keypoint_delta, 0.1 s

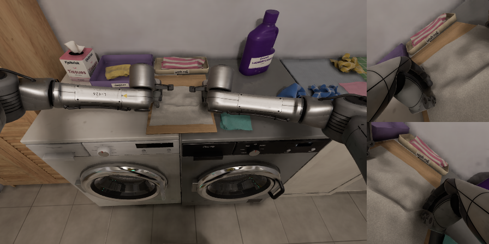R 98 529 572, 0 100 2, -1 -2 100, 7, tips 18 44 130, 24 65 133, 6 69 133, -11 70 132. L -111 527 575, 1 100 1, 1 1 -100, 25, tips 16 -32 133, 24 -72 135, 6 -74 135, -11 -72 131. Base. Head 0 49. Camera 548, 0 75 66, 100 0 0

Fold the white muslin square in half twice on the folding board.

R500503501500500496500500505t498495502i500501501m500499501r500498500 L501504499498499523498500483t501486496i500507499m500505500r500503500 B500500500
